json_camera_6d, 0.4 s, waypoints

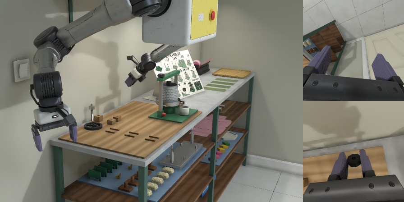R -122 -106 2209, -60 61 51, 45 -26 85, 29. L -281 118 1157, 5 94 34, -86 21 -46, 94. Base. Camera 668, 2 -96 -28
{"right": {"position": [-0.122, -0.106, 2.209], "rotation": [-0.655, -0.746, 0.122, 0.453, -0.258, 0.853], "gripper": 0.029}, "left": {"position": [-0.281, 0.118, 1.157], "rotation": [0.503, 0.265, -0.823, -0.863, 0.214, -0.458], "gripper": 0.094}, "base": [0.000, 0.000, 0.000]}

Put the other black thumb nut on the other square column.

{"right": {"position": [-0.061, -0.158, 2.224], "rotation": [-0.574, -0.818, -0.018, 0.267, -0.208, 0.941], "gripper": 0.019}, "left": {"position": [-0.281, 0.118, 1.156], "rotation": [0.503, 0.264, -0.823, -0.863, 0.213, -0.459], "gripper": 0.094}, "base": [0.000, 0.000, 0.000]}
